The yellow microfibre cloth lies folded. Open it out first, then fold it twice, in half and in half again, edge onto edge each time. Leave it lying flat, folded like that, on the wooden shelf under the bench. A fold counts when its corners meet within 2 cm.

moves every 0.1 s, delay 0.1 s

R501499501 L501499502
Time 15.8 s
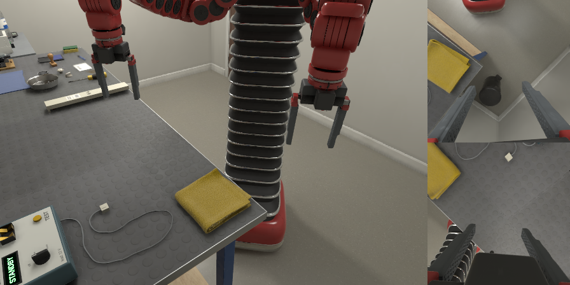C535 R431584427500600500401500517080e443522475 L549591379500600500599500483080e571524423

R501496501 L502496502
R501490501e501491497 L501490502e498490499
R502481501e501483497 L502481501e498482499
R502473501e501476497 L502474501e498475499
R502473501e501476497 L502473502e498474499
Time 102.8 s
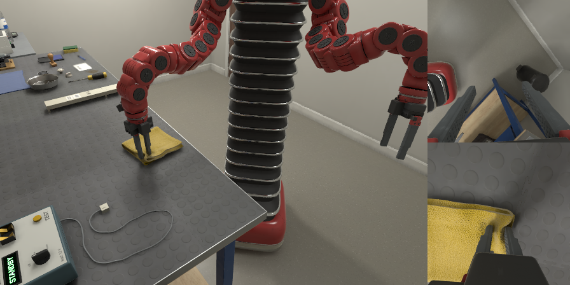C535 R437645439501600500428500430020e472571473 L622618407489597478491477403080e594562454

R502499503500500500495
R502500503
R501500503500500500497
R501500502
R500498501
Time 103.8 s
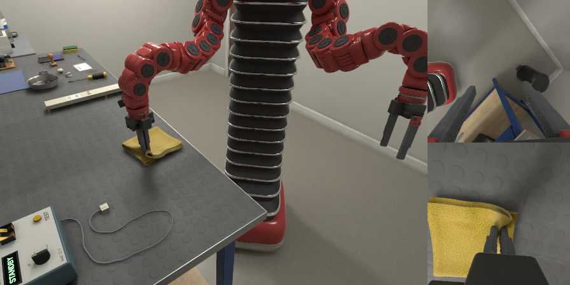C535 R437641440501600500428500431005e474570473 L622618407489597478491477403080e594562454

R493498505
hold
hold
hold
hold
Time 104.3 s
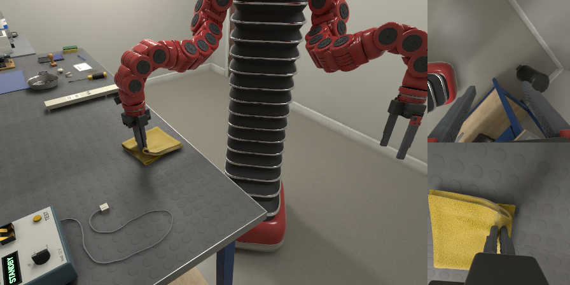C535 R435640441501600500428501431005e472570473 L622618407489597478491477403080e594562454

R501502500
R502506499500500501500
R502510497
R502510495500500501513
R499507495
R498503495499500500526
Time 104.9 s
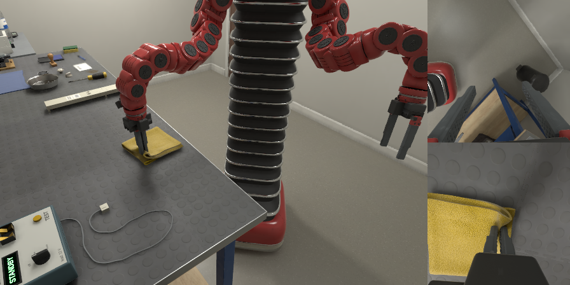C535 R435643440500600501428500431017e471571473 L622618407489597478491477403080e594562454

R497501496
R497498497500500500506
R497491497
R498483499
R498477502
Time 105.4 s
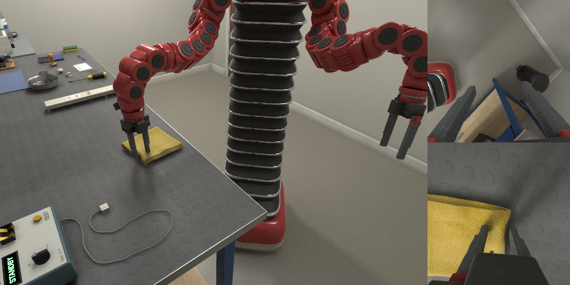C535 R434643438500600501428501431036e469570473 L622618407489597478491477403080e594562454

R498475509499500501513
R498483522e511494503 Le501500499
R497492535500500500512e514501508 Le501500499
R495500544
R494502548501500500511
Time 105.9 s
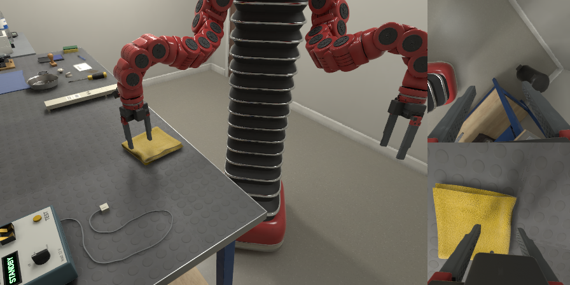C535 R433636446500600499428499431062e473567473 L622618407489597478491477403080e594562454

R494504550
R494504548501500500508e507505513
R495505543e505504512
R497507536e502503510
R497510523
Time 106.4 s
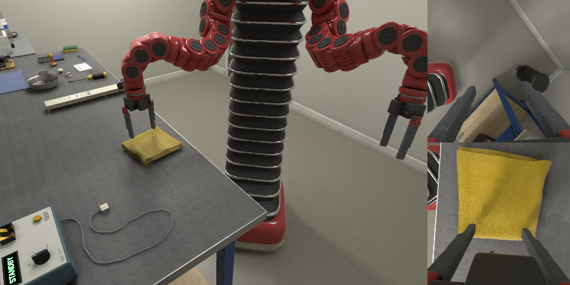C535 R430638467500600499428499431080e478571480 L622618407489597478491477403080e594562454

R499512511
R500514504
R500513501
R499509502
R498504503
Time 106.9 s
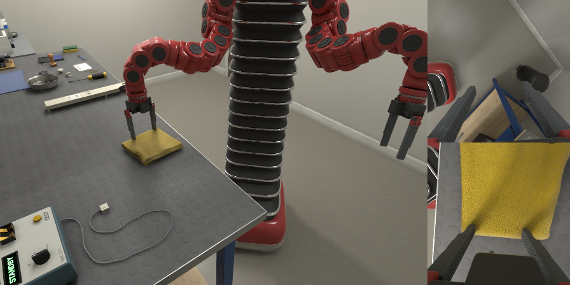C535 R430643469500600500428500431080e478574481 L622618407489597478491477403080e594562454

R497501504
R496499505
R495499506
R495499506
R496499505
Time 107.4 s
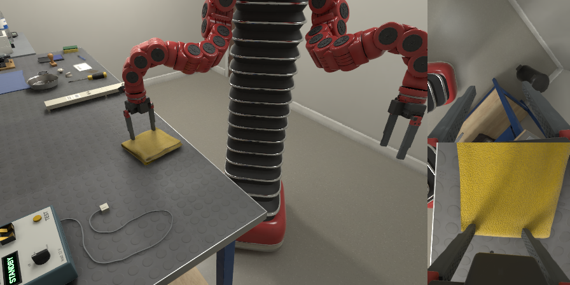C535 R428644471500600500428500431080e476575483 L622618407489597478491477403080e594562454

R497496504
R499490503
R500483502
R500481501
R500483500
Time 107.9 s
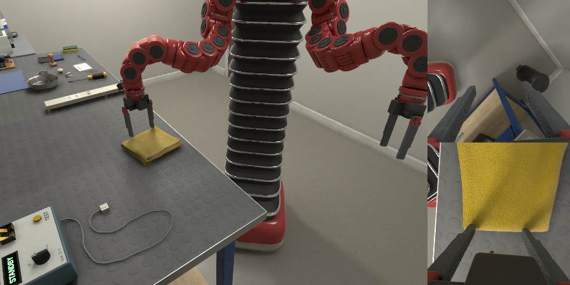C535 R427640472499600500428499431080e476574483 L622618407489597478491477403080e594562454

R501490500
hold
R500498501
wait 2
R500499501500504500500
R501499500500509500496
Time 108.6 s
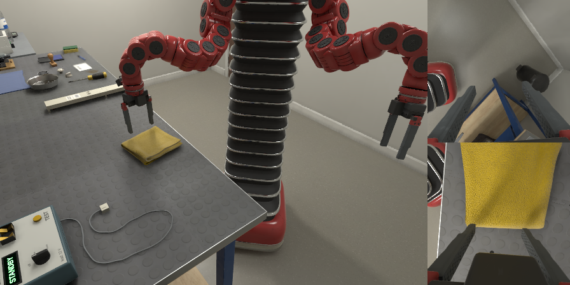C535 R427637472500600500428500431080e475572481 L622618407489597478491477403080e594562454

R502500499500515500500
R503500497500519500500
R503500497500522500500
R503500496500523500496
R503501497499523500500
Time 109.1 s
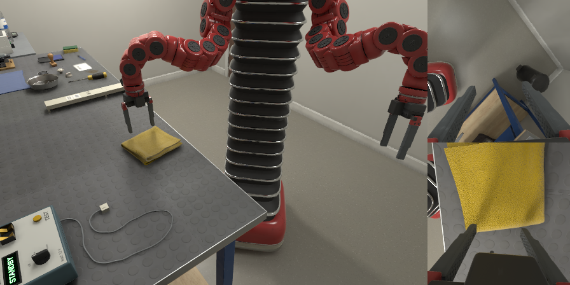C535 R428638471500600500415500448076e476572481 L622618407489597478491477403080e594562454

R503501496499523500500e502495497
R503501497500523500500
R503500497500523500495
R502500497500523500500
R503500497499523500500
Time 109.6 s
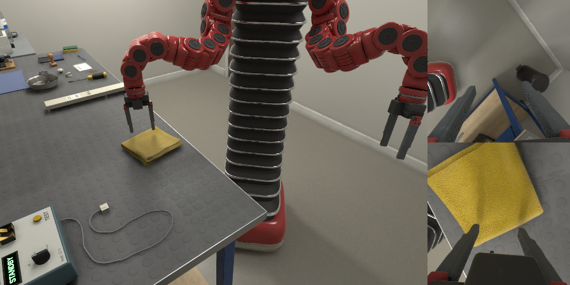C535 R429638469500600500402500481067e477570480 L622618407489597478491477403080e594562454

R503501497500523500500
R503501497500522500495e501505500
R502501497500522500500
R502500497500522500500
R503500496499523500500
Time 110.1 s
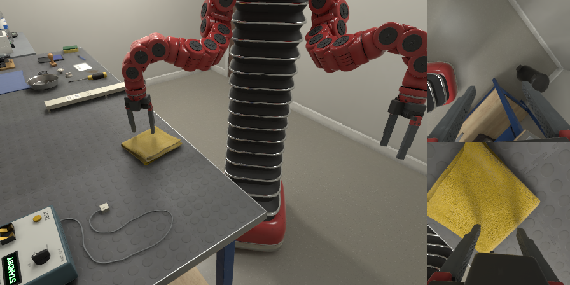C535 R430639467500600500402500518062e478571480 L622618407489597478491477403080e594562454

R503500497500523500496
R503501497500523500500
R502501497500523500500
R502501497500523500500
R503501497499522500496
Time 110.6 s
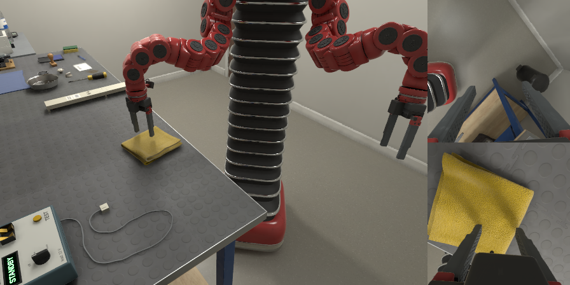C535 R431640465500600500412500548058e478571479 L622618407489597478491477403080e594562454

R503503497500519500500
R503506498500515500500
R502510499500509500500
R501513500499504500493
R500512501
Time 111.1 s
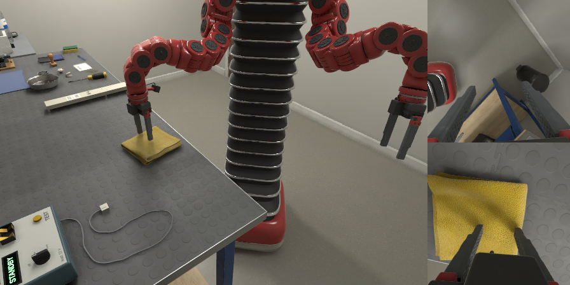C535 R432642464500600500428500570054e479572479 L622618407489597478491477403080e594562454

R500508502500500500492
R499504503500500500500
R498501503500500500492
hold
R498500503500500500492
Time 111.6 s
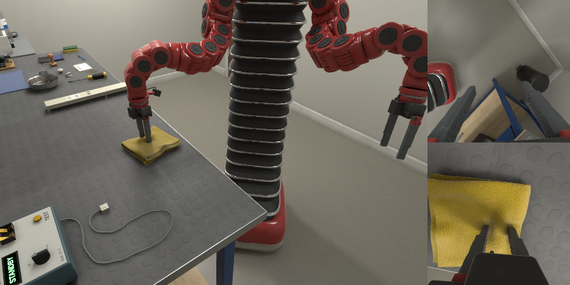C535 R432645464500600500429500570032e478574480 L622618407489597478491477403080e594562454

R498501503
R498501503500500500492
R498501503
R498500503500500500492
R498500504
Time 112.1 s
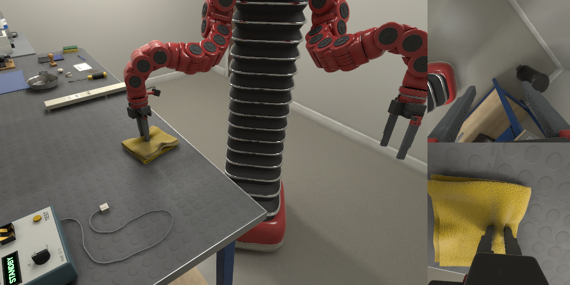C535 R431645465500600500429500570018e478574481 L622618407489597478491477403080e594562454

R498500504500500500494
R499499503500500501500
R500495501
R504487498499500502500
R508479494498500503495
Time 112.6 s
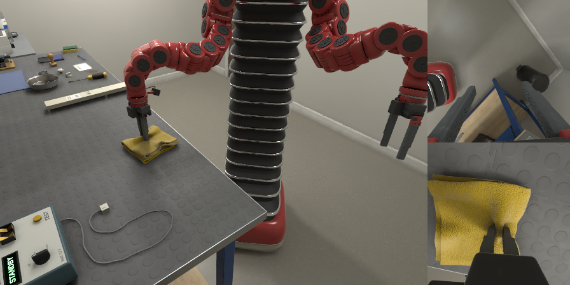C535 R431645465500600499429500570013e478574481 L622619407489597478491477403080e594562454

R512472490497500503500
R513470488496500503500
R512472490497500503500
R509478493498500503500
R505487496499500502500
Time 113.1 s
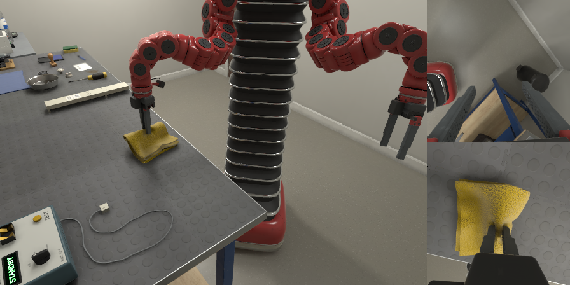C535 R435634461495600495429500570012e486569477 L622618407489597478491477403080e594562454

R502494498
hold
hold
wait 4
R499495500499498501500
R497491498498496502500
